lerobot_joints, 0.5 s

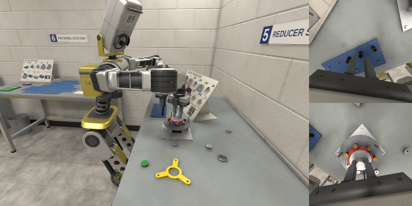R joints 98 34 -104 109 -87 79 19, 403 -106 105, 0 0 -100, 81 -58 0, 24. L joints 93 42 -108 125 -98 76 39, 334 134 60, 1 0 -100, -70 -71 -1, 23. Torso joints 382. Base. Camera 275 -854 485, 0 93 -38, 100 0 1
{"right_j1.pos": 98.1, "right_j2.pos": 34.1, "right_j3.pos": -103.9, "right_j4.pos": 109.2, "right_j5.pos": -86.7, "right_j6.pos": 78.9, "right_j7.pos": 19.4, "right_grip.pos": 22, "left_j1.pos": 92.7, "left_j2.pos": 42.3, "left_j3.pos": -107.6, "left_j4.pos": 125.5, "left_j5.pos": -98.0, "left_j6.pos": 76.2, "left_j7.pos": 39.1, "left_grip.pos": 21, "t1.pos": 381.9, "forward.pos": 0.0, "left.pos": 0.0, "turn_left.pos": 0.0}

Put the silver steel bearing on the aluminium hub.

{"right_j1.pos": 99.3, "right_j2.pos": 34.3, "right_j3.pos": -102.9, "right_j4.pos": 109.4, "right_j5.pos": -85.3, "right_j6.pos": 80.2, "right_j7.pos": 19.3, "right_grip.pos": 35, "left_j1.pos": 92.8, "left_j2.pos": 42.3, "left_j3.pos": -107.6, "left_j4.pos": 125.5, "left_j5.pos": -98.0, "left_j6.pos": 76.2, "left_j7.pos": 39.1, "left_grip.pos": 21, "t1.pos": 381.9, "forward.pos": 0.1, "left.pos": 0.0, "turn_left.pos": 0.0}
